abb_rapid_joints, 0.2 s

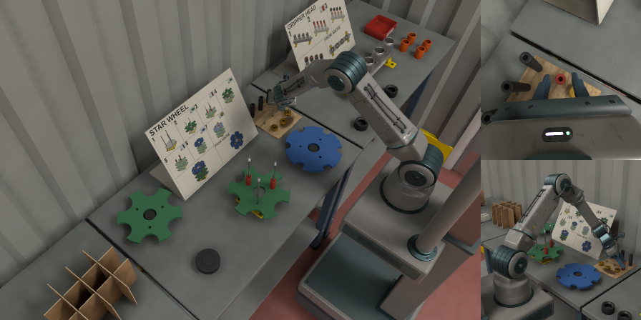R joints -11 47 -15 100 -56 24 108, 661 -113 48, 33 -49 -80, -83 -56 0, 42. Torso joints 557. Base. Camera -12 969 1308, 38 -47 -80, -76 -65 1
MoveAbsJ [-10.7,46.9,-15.1,100.0,-56.0,23.7,108.2], vmax, fine, tool0;
g_MoveTo 41.9;
Set_torso [557.5];
Set_base [0.0,0.0,0.0];

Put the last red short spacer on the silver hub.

MoveAbsJ [-11.1,48.3,-15.9,99.5,-56.5,22.5,109.2], vmax, fine, tool0;
